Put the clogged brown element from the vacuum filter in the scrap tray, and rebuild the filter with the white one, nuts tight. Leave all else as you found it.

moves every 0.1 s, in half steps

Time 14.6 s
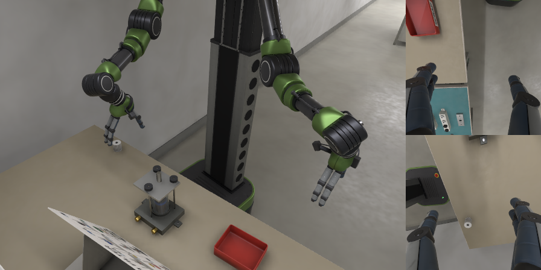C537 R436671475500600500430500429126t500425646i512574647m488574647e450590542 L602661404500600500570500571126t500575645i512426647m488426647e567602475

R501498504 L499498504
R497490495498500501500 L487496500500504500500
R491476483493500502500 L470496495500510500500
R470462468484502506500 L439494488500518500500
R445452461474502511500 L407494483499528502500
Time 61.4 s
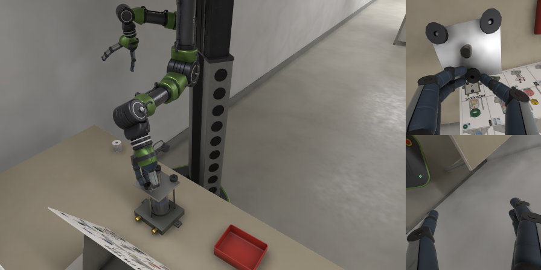C537 R404655597452585480421448467126t500425646i512574647m488574647e496606636 L465676415500600500560500420021t500519642i512480644m488481644e488622509

Lt500511504i500492503m500492503
Li500495502
Lt500502501
hold
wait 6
Lt500494500i500506500m500506500
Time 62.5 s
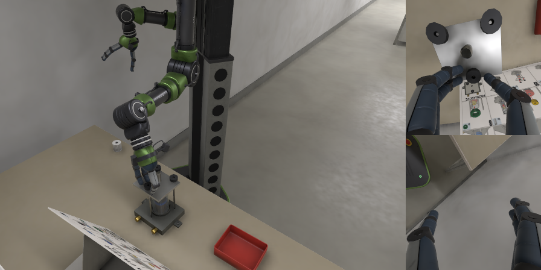C537 R404655597452585480421448467126t500425646i512574647m488574647e496606636 L465676415500600500560500420037t500528646i512474647m488473647e488622509

hold
Lt500494500i500506500m500506500
Lt500494500i500506500m500506500
Lt500494500i500506500m500506500
Lt500499500i500506500m500506500
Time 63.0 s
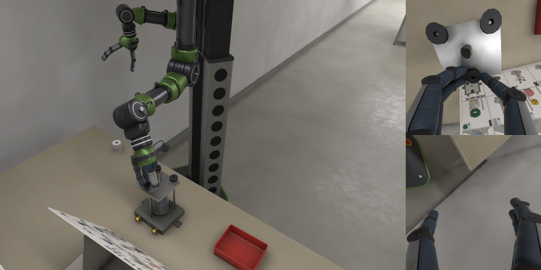C537 R404655597452585480421448467126t500425646i512574647m488574647e496606636 L465676415500600500560500420022t500521646i512482647m488481647e488622509

L499500502t500500499i500503499m500506499
Lt500495498i500504499m500503499
Lt500487496i500507497m500506497
Lt500481493i500511496m500510496
L502498501500492500500t500480492i500513495m500512495
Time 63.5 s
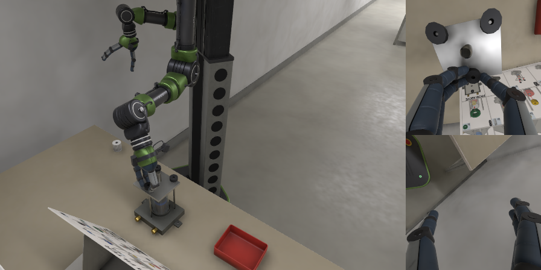C537 R404655597452585480421448467126t500425646i512574647m488574647e496606636 L465677415500600500560500420018t500519645i512483647m488484647e488622509

L499496502499478502500
L499496502499464502500t500483493
L499496502500456500500
L499496502500452500500
L499496502500452500500
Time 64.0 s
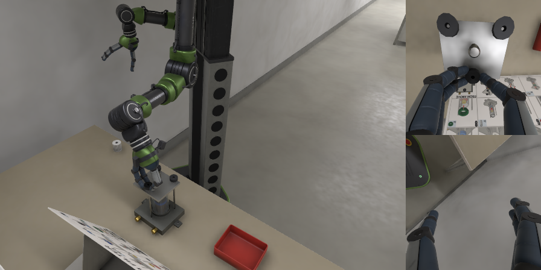C537 R404655597452585480421448467126t500425646i512574647m488574647e496606636 L465676415500600500579500439018t500519645i512483647m488484647e487622506

L499496502500452500500
L499496502500452500500
L499484502500460500500
L499464502500474500500
L511444505500492500500
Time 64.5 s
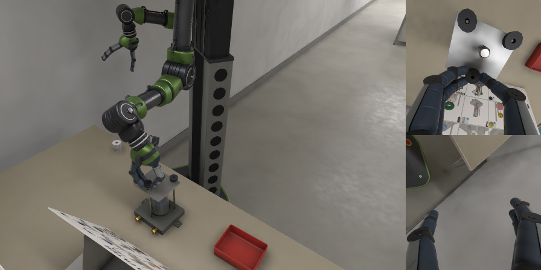C537 R404655597452585480421448467126t500425646i512574647m488574647e496606636 L465673415500600499593500463018t500518645i512483647m488484647e484621501

L531432507500504500500
L566442511502514501500
L598462515502524501500
L620484517501530498500
L632494520501534498500
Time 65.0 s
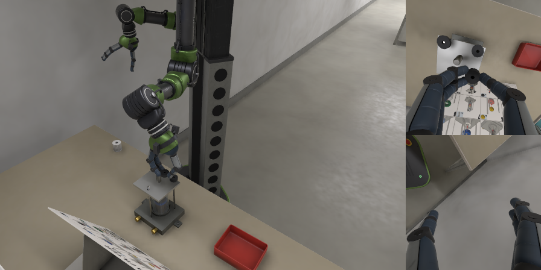C537 R404655597452585480421448467126t500425646i512574647m488574647e496606636 L481664417499600500587501451018t500518645i512483647m488484647e488622507

L634498521499534498500
L634498521498534499500t500484494i500514494m500513495
L632498518498534499500
L632498518498534499500
L632504518499534498500
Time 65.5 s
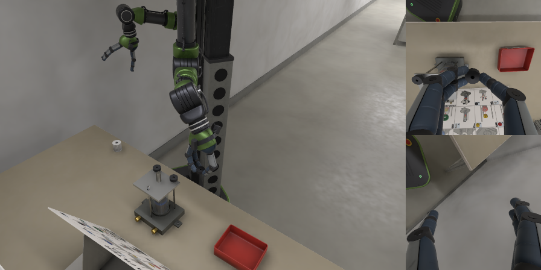C537 R404655597452585480421448467126t500425646i512574647m488574647e496606636 L509664422499600500572501431018t500518645i512483647m488484647e490622518

L630514518499534498500
L608540515499528498500
L572576511
L536608506
L512626503
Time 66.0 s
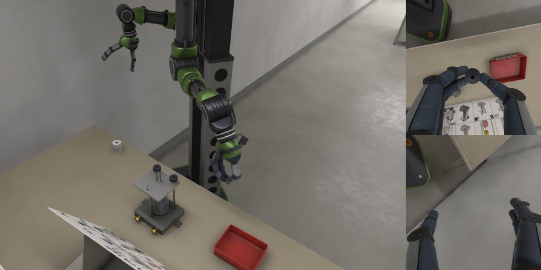C537 R404655597452585480421448467126t500425646i512574647m488574647e496606636 L527677424499600500561501421018t500518645i512483646m488484647e488622520

L502632501
L498634501
L498632499
L498626501
L498612501
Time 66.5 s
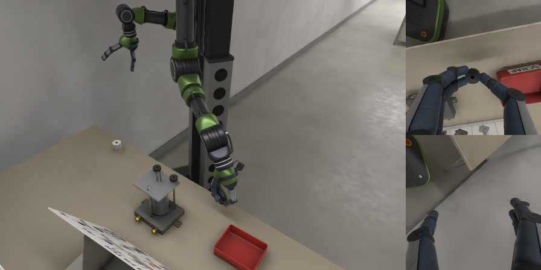C537 R404655597452585480421448467126t500425646i512574647m488574647e496606636 L527705424499600500561500421018t500518645i512483646m488484647e489622517

L498592501
L499570502
L499554502
L499538502
hold
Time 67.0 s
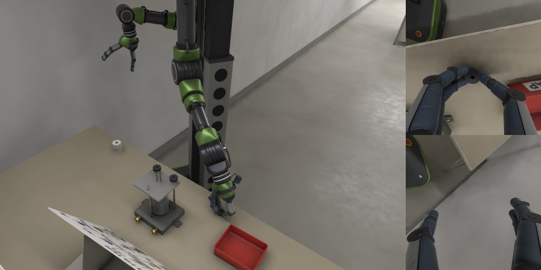C537 R404655597452585480421448467126t500425646i512574647m488574647e496606636 L526718424500600500562500421018t500518645i512483646m488484647e491622511

hold
hold
hold
Lt500492498i500507498m500507498
L500502500500502500500t500499500i500501500m500501500
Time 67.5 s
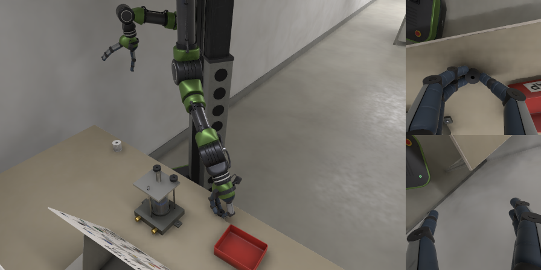C537 R404655597452585480421448467126t500425646i512574647m488574647e496606636 L526719424500600500561500421018t500519645i512483646m488484647e491622511

Lt500501500i500498500m500498500
L500496500500500500500t500502500i500497500m500497500
L500470500t500503500i500496500m500496500
L502438501t500508500i500492500m500491500
L502402501
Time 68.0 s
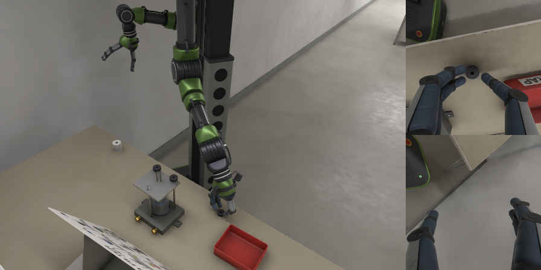C537 R404655597452585480421448467126t500425646i512574647m488574647e496606636 L527713424500600500561500421030t500525646i512477647m488477647e490622512

L501380504t500505500i500495500
L499366504t500501500m500498500
L499362504
L500362500
L498364501
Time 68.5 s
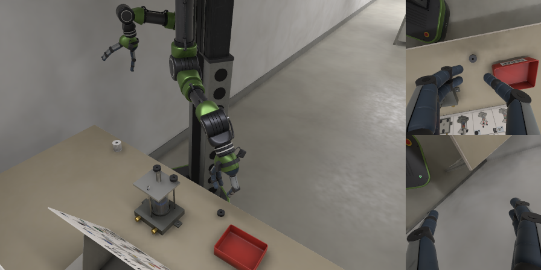C537 R404655597452585480421448467126t500425646i512574647m488574647e496606636 L527686424500600499561499421037t500527646i512474647m488474647e488622520

L493364502
L480372504
L446404513502498501500
L410442521502494501500
L383474530502492501500
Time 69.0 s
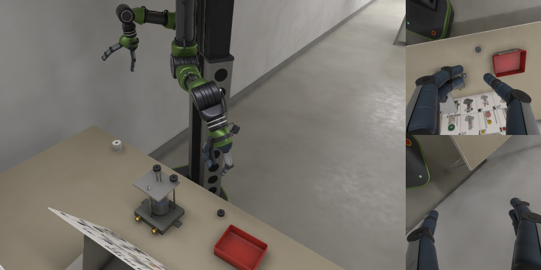C537 R404655597452585480421448467126t500425646i512574647m488574647e496606636 L517665426500600500563500422037t500527646i512474647m488474647e488622523

L372490531500492500500
L368498532500494500500
L368500532499494502500
L368500532499494502500
L368500530501492502500
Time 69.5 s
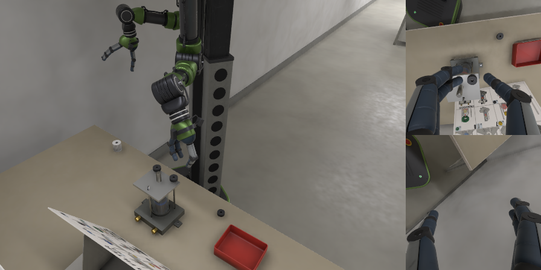C537 R404655597452585480421448467126t500425646i512574647m488574647e496606636 L489664432501600499566499425037t500527646i512474647m488474647e492621530

L375506527501492502500
L384514524501494502500
L415534519
L444552513
L473562507
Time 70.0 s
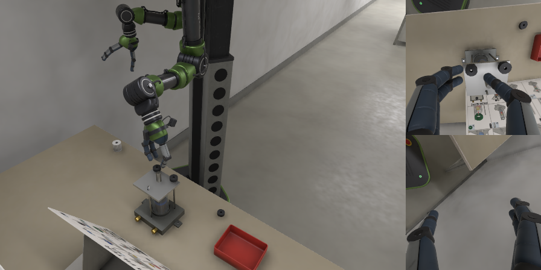C537 R404655597452585480421448467126t500425646i512574647m488574647e496606636 L470670436500600500569500427037t500527646i512474647m488474647e496621526

L489560503
L498542501
hold
hold
L502502501500498500500
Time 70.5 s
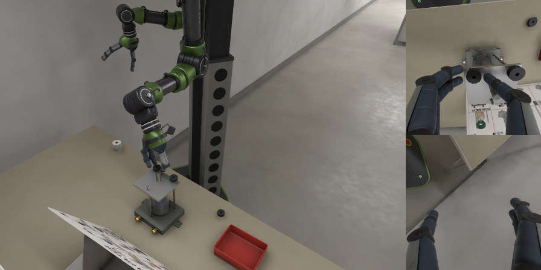C537 R404655597452585480421448467126t500425646i512574647m488574647e496606636 L469677436500600500569500427037t500527646i512474647m488474647e496621526

hold
hold
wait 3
L498500499
hold
hold
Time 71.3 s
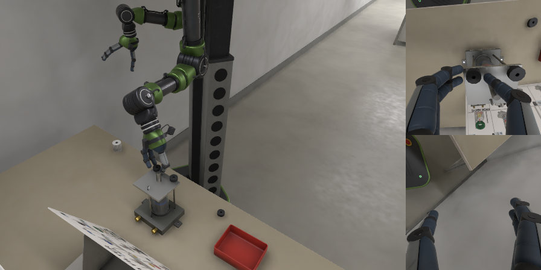C537 R404655597452585480421448467126t500425646i512574647m488574647e496606636 L469677436500600500569500428037t500527646i512474647m488474647e496621526

hold
Lt500496500i500505500m500505500
Lt500495500m500506500
Lt500495500i500505500
Lt500495500i500505500m500506500
Lt500495500i500505500m500506500
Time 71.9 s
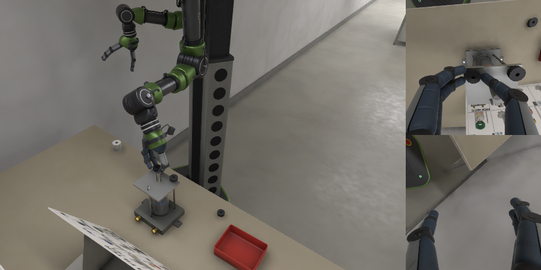C537 R404655597452585480421448467126t500425646i512574647m488574647e496606636 L469677436500600500569500428026t500522646i512479647m488479647e496621526

Lt500495500i500505500m500506500
Lt500500499i500505500m500506500
Li500501500m500503500
Lt500492497i500505498m500505498
Lt500485495i500508496m500508496
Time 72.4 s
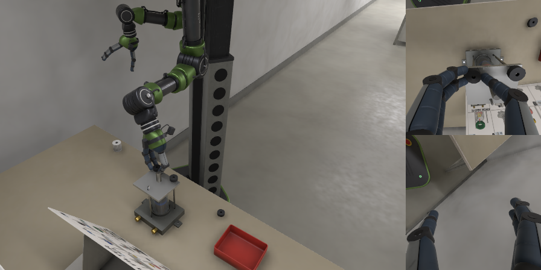C537 R404655597452585480421448467126t500425646i512574647m488574647e496606636 L469677436500600500569500428021t500522645i512482647m488485647e496621526

L502498501500498500500t500481493i500512495m500511495
L500498500500486500500m500512495
L500496500500470500500t500484494i500512496
L499496502500458500500
L499496502500454500500
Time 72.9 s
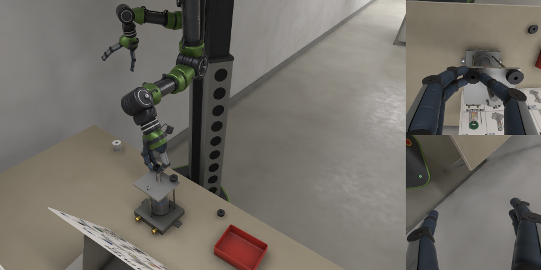C537 R404655597452585480421448467126t500425646i512574647m488574647e496606636 L469677436500600500578500438018t500519645i512483646m488485646e495622524

L499496502500452500500
L500496500500452500500
L500496500500452500500
L499494502500454500500
L499478502
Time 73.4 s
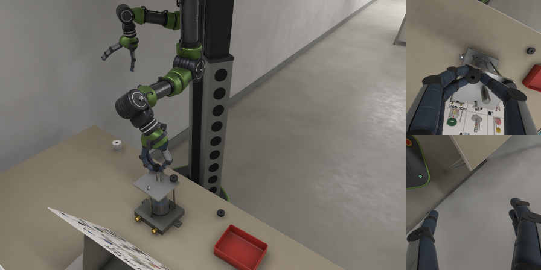C537 R404655597452585480421448467126t500425646i512574647m488574647e496606636 L469676436500600500595500468018t500519645i512483646m488485646e493622519

L499462502500490500500
L499452502500514500500
L502454501500530500500
L508460500500538500500
L516466496500540500500
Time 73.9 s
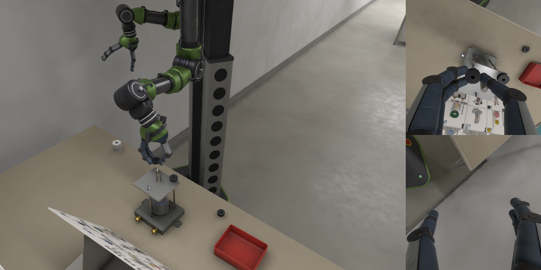C537 R404655597452585480421448467126t500425646i512574647m488574647e496606636 L469668436500600500592500461018t500519645i512483646m488485646e493622519

L539476487500534500500
L563484477500528500500
L593492467501526498500
L610496460501528498500
L621498457499528498500
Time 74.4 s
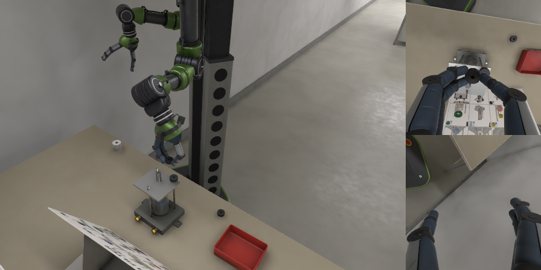C537 R404655597452585480421448467126t500425646i512574647m488574647e496606636 L483665431499600501581501442018t500519645i512483646m488485646e493622523

L626500456498530499500
L624506455498530499500
L617520458498528499500
L584556469499520498500
L551592482
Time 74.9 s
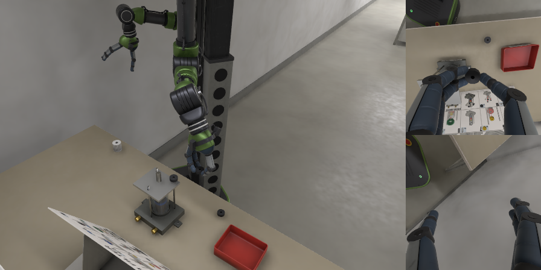C537 R404655597452585480421448467126t500425646i512574647m488574647e496606636 L507668423499600501568501427018t500519645i512483646m488485646e489622521

L521620494
L506632500
L499636502498500499500
L498634501
L498630501
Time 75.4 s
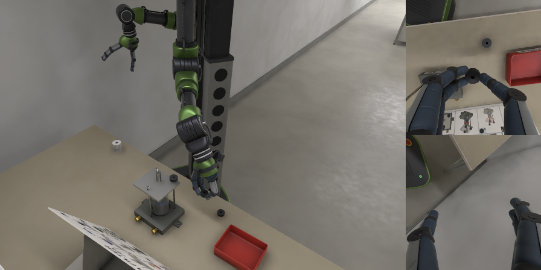C537 R404655597452585480421448467126t500425646i512574647m488574647e496606636 L510694422500600501567501426018t500519645i512483646m488485646e489622519

L498620501
L499602502
L500580500
L499562502
L499546502
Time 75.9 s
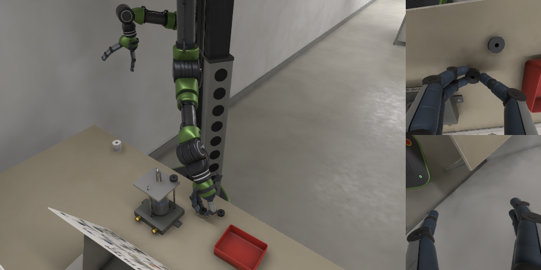C537 R404655597452585480421448467126t500425646i512574647m488574647e496606636 L510715422500600500567500426018t500519645i512483646m488485646e490622512

L499530502
hold
Lt500485495i500513495m500513495
hold
hold
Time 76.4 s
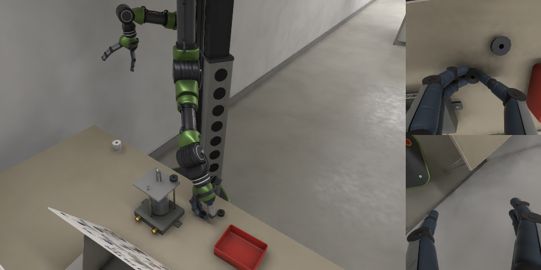C537 R404655597452585480421448467126t500425646i512574647m488574647e496606636 L510719422500600500567500426018t500519645i512483646m488485646e490622511

Lt500493498i500507498m500507498
Lt500500499i500500501m500500501
Lt500501500i500498500m500498500
L499496502t500502500i500497500m500497500
L499472502t500503500i500496500m500496500
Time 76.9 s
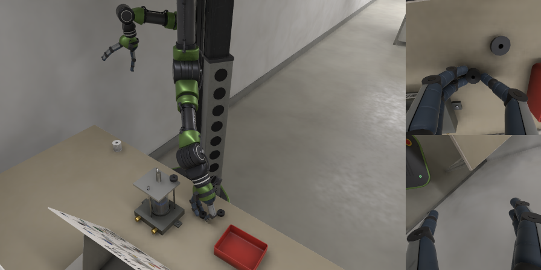C537 R404655597452585480421448467126t500425646i512574647m488574647e496606636 L510719422500600500567500426022t500521645i512481647m488483647e490622511

L499438502t500507500i500492500m500490500
L500402500
L499382502t500504500i500495500
L499370502
L501366504
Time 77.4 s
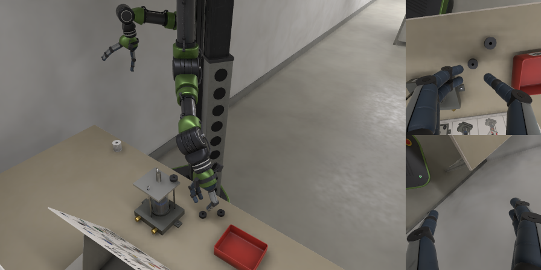C537 R404655597452585480421448467126t500425646i512574647m488574647e496606636 L510700422500600500567500426037t500528645i512474647m488474647e489622518

L501364502
L501366502
L498370501
L493382502500502500500
L480406504500510500500
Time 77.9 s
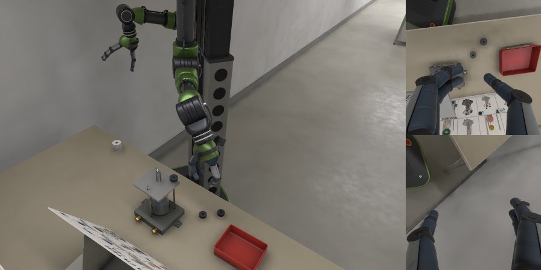C537 R404655597452585480421448467126t500425646i512574647m488574647e496606636 L510673422500600499567500425037t500528645i512474647m488473647e489622521

L465434506500520500500
L445464509502532501500
L431482509502540501500
L420494510500544500500
L417498511500546500500
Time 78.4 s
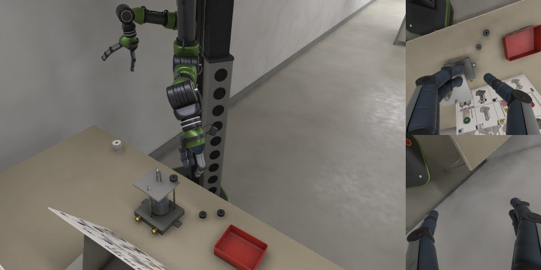C537 R404655597452585480421448467126t500425646i512574647m488574647e496606636 L499664423500600500549500413037t500528645i512474647m488473647e490622524

L421506512499546502500
L430514510499542502500
L448534507499530502500
L465552504
L482562503
